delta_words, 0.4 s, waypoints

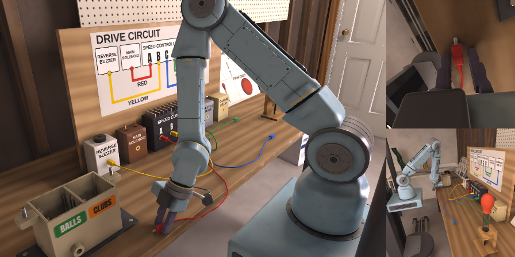R -68 508 551, -34 91 -26, -61 0 79, 24. Camera 523, 0 41 91, 100 0 0

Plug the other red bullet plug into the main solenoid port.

R right 0 close 24
